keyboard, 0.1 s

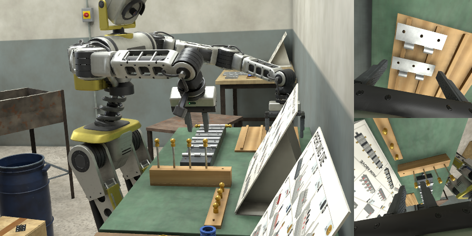R 41 306 1256, 10 85 52, -98 0 19, 33. L 373 470 1745, 0 100 0, -98 0 20, 110. Base. Camera 511, -1 22 98, 100 5 0

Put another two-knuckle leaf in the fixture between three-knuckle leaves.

L> f4
